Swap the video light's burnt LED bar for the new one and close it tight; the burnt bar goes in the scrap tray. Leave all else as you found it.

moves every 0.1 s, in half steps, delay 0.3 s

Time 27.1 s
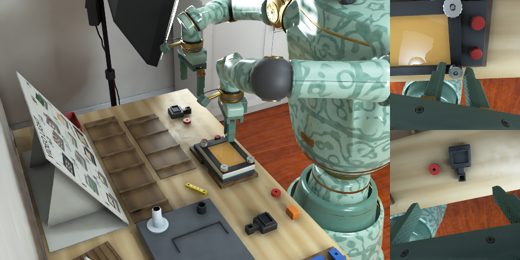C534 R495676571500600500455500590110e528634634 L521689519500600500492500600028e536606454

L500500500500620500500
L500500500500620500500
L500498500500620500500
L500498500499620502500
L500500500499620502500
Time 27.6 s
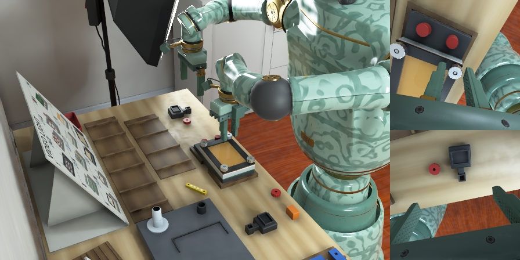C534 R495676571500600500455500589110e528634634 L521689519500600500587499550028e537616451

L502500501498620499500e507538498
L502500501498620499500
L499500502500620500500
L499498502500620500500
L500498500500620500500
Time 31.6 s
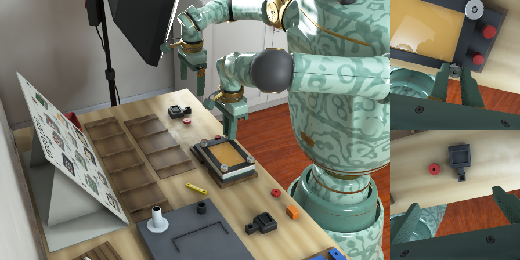C534 R495676571500600500455500590110e528634634 L521689520500600500453500588018e537603456

L500500500500500500500
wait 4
L501500498500500500514
L501500498500500500510
hold
hold
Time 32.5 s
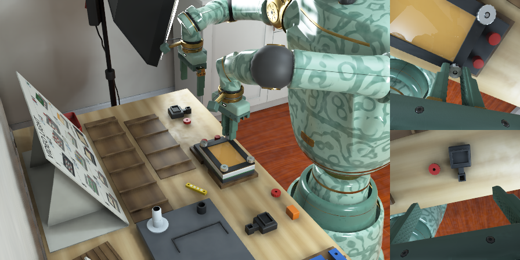C534 R495676571500600500455500589110e528634634 L521689520500600501437500578018e537601457

L502498501500524500500
L502500499498572499500
L501502498498606499500
L500502500500618500500
L500500500500620500500
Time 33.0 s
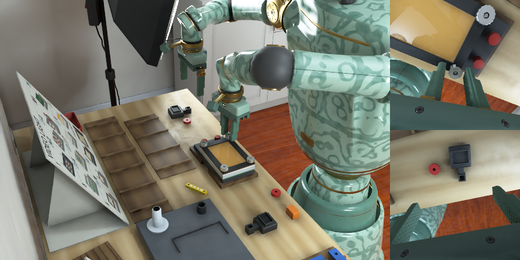C534 R495676571500600500455500589110e528634634 L521689519500600501442500581028e537602456

L500498500500622500500
L500498500500620500500
L500500500500620500500
L502500501500620500500
L502500501500620500500
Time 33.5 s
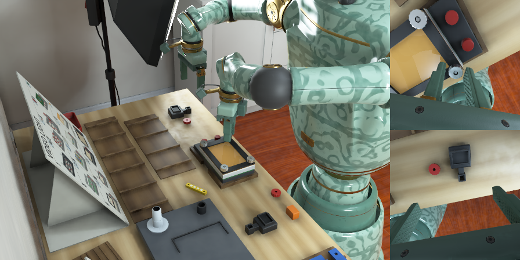C534 R495676571500600500455500590110e528634634 L521689519500600500532500595028e536611453

L500500500500620500500
L500498500500620500500
L500498500500620500500e507536498
L501500502499620502500
L499500502499620502500
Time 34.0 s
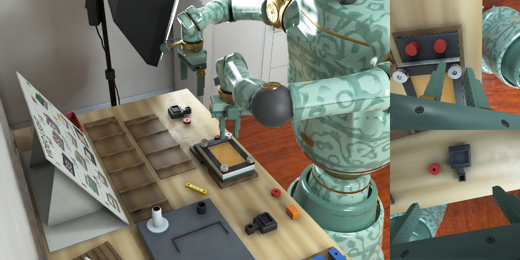C534 R495676571500600500455500590110e528634634 L521689519500600501600500501028e537620450

L500500500498620499500
L501500498498620499500
L502498501500620500500e508536500
L502498501500622500500
L500500500500620500500
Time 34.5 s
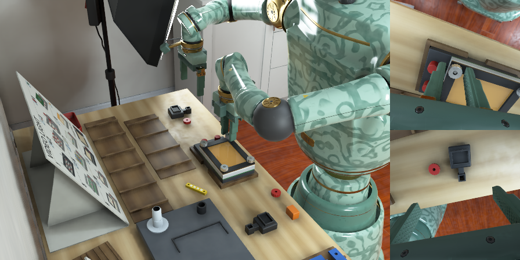C534 R495676571500600500455500590110e528634634 L521689519500600500545500411028e539629450

L500500500499620502500
L500500500500620500500
L500498500500598500482
L500500500500552500500
hold
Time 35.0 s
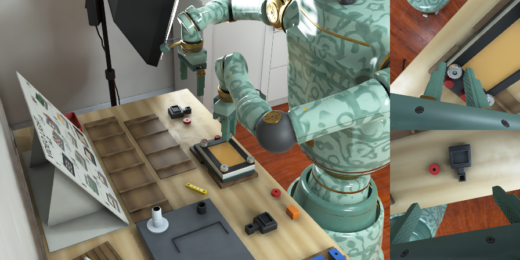C534 R495676571500600500455500589110e528634634 L521689519500600500448500414028e541637450

hold
L500500500500476500500e500500500
L502500501500430500500
L502500501500394500500
L502500501500382500500
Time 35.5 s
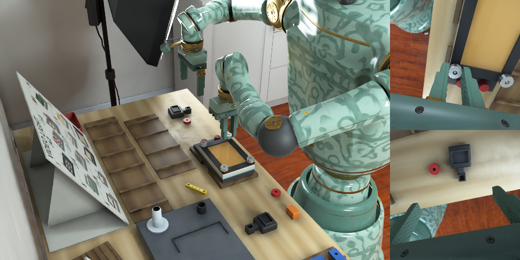C534 R495676571500600500455500590110e528634634 L521689519500600500410500456019e542640451

L502500501500380500500e493474496
L502500499500380500500
L502500499500380500500
L502500501500380500500
L502500501500378500500
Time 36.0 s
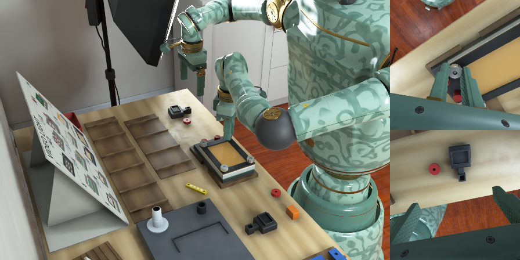C534 R495676571500600500455500589110e528634634 L521689519500600500479500402018e540634450

L502500501500378500500e493474502
L502500501500380500500
L502500501500380500500
L502500501500380500500
L502500499500380500500
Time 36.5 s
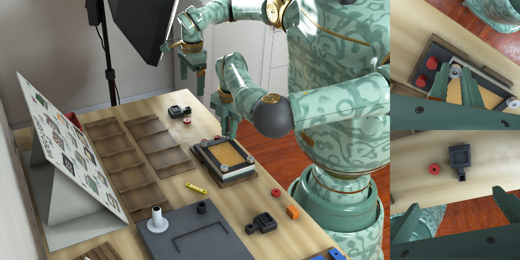C534 R495676571500600500455500590110e528634634 L521689519500600500579500439018e538626450

L502502499500380500500
L502502499500380500500
L502502499500380500500
L502502499500380500500e498470514
L502502499498380499500
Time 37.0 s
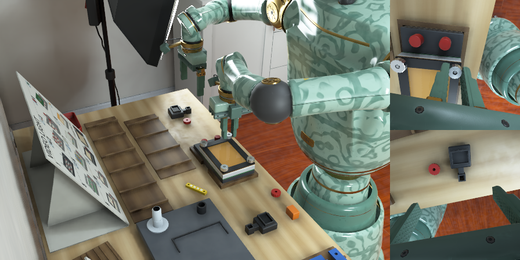C534 R495676571500600500455500590110e528634634 L521689519500600501590500544018e537616451

L502502499498380499500
L502502499500380500500
L502502499500380500500
L503502497498402499500
L503502497498448499500
